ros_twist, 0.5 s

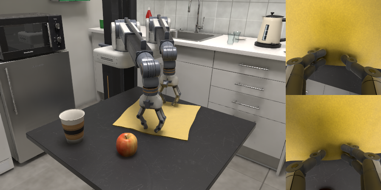R 586 -590 23, 4 1 -100, 95 30 4, 31, tips 0 -25 146, 12 24 147, -12 24 147. L 500 -333 21, 4 1 -100, -96 -29 -4, 31, tips 0 25 145, 12 -24 146, -12 -24 146. Camera 1082 -1249 518, -58 71 -39, 77 64 1

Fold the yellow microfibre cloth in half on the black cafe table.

right_twist: {linear: {x: 0.000, y: 0.001, z: -0.014}, angular: {x: 0.00, y: 0.00, z: 0.00}}
right_gripper: {position: 0.033}
right_thumb: {thumb_x: 0.000, thumb_y: -0.003, thumb_z: 0.001}
right_index: {index_x: 0.000, index_y: 0.000, index_z: 0.000}
right_middle: {middle_x: 0.000, middle_y: 0.000, middle_z: 0.000}
left_twist: {linear: {x: 0.000, y: 0.001, z: -0.009}, angular: {x: 0.00, y: 0.00, z: 0.00}}
left_gripper: {position: 0.033}
left_thumb: {thumb_x: 0.000, thumb_y: 0.004, thumb_z: 0.003}
left_index: {index_x: 0.000, index_y: 0.000, index_z: 0.002}
left_middle: {middle_x: 0.000, middle_y: 0.000, middle_z: 0.002}
